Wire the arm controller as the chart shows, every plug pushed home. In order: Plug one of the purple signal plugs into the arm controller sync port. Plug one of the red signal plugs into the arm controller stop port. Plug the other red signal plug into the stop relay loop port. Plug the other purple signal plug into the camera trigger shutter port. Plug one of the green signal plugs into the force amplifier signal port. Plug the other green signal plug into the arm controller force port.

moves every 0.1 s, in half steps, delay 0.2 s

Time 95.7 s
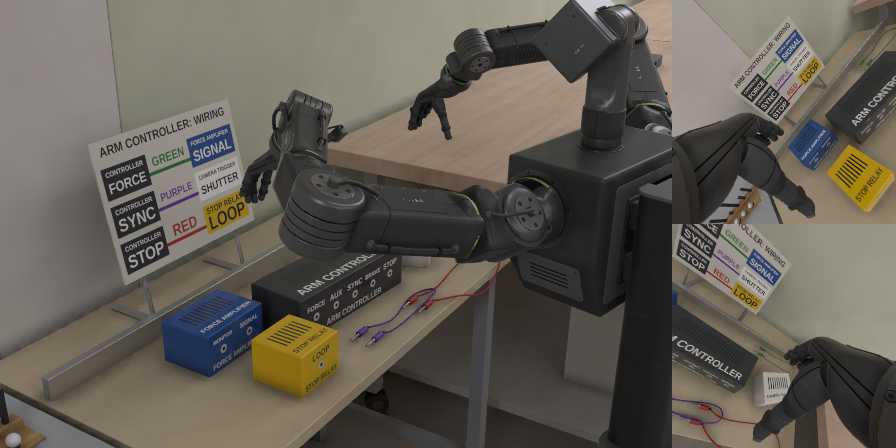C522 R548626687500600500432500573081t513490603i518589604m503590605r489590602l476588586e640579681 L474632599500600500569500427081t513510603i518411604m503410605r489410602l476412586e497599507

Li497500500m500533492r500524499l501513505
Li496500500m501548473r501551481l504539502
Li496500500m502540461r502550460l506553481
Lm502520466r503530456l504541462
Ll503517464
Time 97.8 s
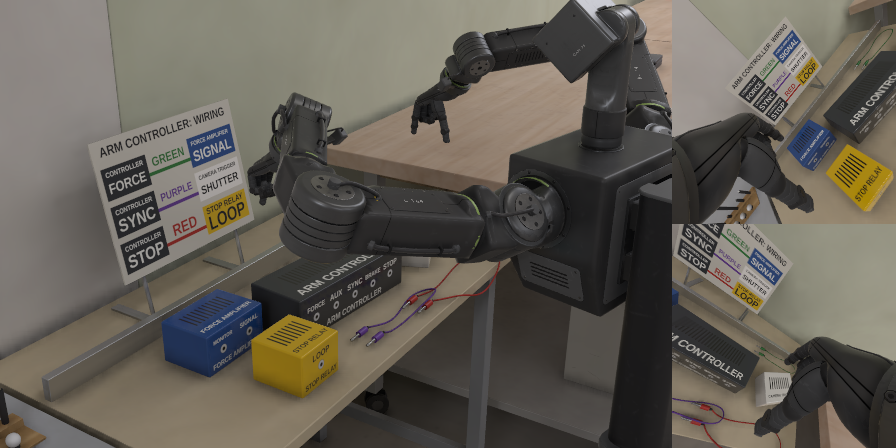C522 R548628686500600500431500573050t513495604i513579605m505537563r492534556l482533550e640580681 L474633599500600500566500425050t513505604i513421605m505463563r492466556l482467550e496600507

R462602454500494500500t500510489i500490493e438524507 L496572495502542501500t500490490i501510494e499550486
R460608450499492502500t501511494i501490496e430528505 L497576493502544501500t501489495i501511497
R460610450499492502500t501511498i501493499 L497580493500544500500t501489498
R461610449499492502500t500505500i500495500 L499580495500544500500t501494499i501505500
R460610450501492503500t500502500i500496500 L499578495500544500500t500498499i500503499
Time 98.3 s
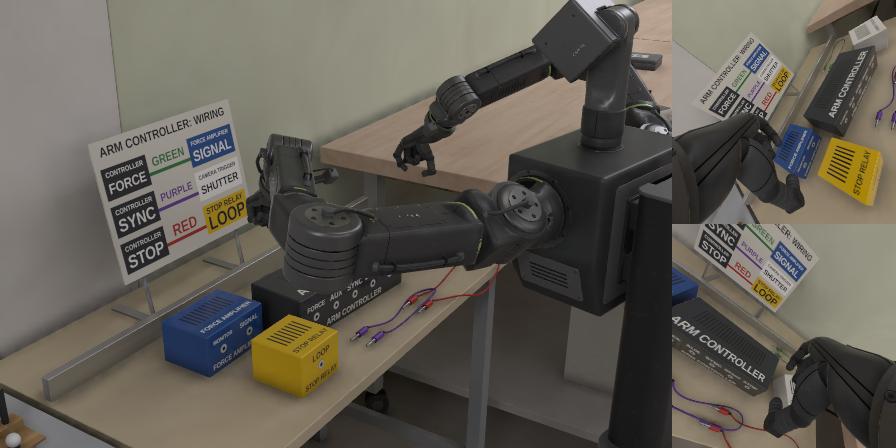C522 R539650677501600500428501569024t513514591i514563591m505537563r491534556l482533550e628584683 L473649598500600500541500409024t513487591i514437592m505463563r492466556l482467550e497609503

R460612450501492503500e420558494 L499576495502544501500i500502500
R460610450499492502500e418564488 L499572495502540501500t500499500
R460610450500492500500t500503500e421566483 L500564496502536501500t500498500
R462610451500492500500t500502499i500497499m500500499e425574481 L501548498500528500500t500497499i501504498m500500499r500500499
R460610450501492503500t500499500i500500501e428580476 L501532498500518500500t500499500i500501500r500499500
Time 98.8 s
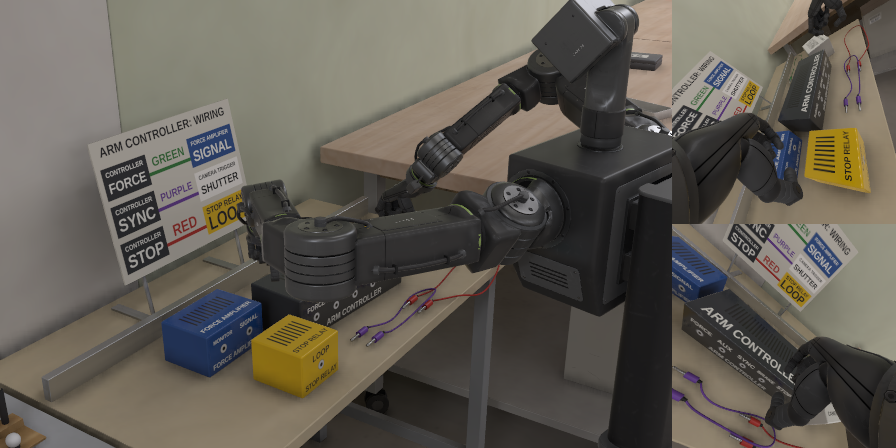C522 R529675666501600500423501564017t514518590i514558591m505537563r491534556l482533550e610596682 L472667597500600500508500400017t514482590i514441592m505463563r492466556l482467550e496613503

R460610450501492503500t500501500i500498500e435590473 L503514499500510500500t500499500r500500501
R460608453501492503500i500501500e453616477 Lr500500501e498502503
R464600455501492503500i500501500e471634478 Li500499500
R469588463501494503500e485626479 Le495500504
R477570472501496503500
